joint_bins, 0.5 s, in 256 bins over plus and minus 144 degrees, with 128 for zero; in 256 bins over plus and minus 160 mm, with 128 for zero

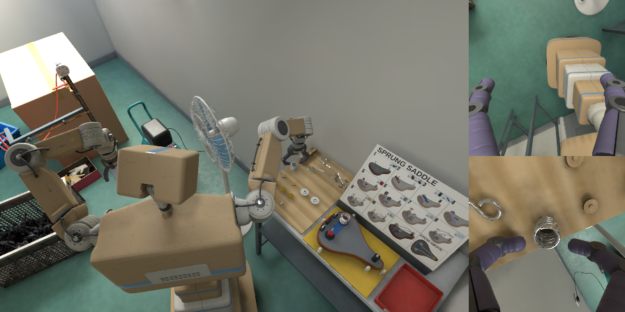R joints 108 17 133 68 49 31 86, 421 -538 59, 0 0 -100, -6 100 0, 46, tips 0 -32 131, 0 31 131. L joints 134 34 -104 117 -83 36 -99, 331 238 264, 0 0 -100, 0 -100 0, 126, tips 0 75 146, 0 -74 147. Torso joints 498. Base. Camera -414 -197 1203, 63 -3 -77, -13 -99 -7

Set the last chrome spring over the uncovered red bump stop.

123 128 126 124 131 125 132 93 128 128 128 128 128 128 128 128 128 128 128 128 128 255 128 128 128 128 128 128 128 128 128 128
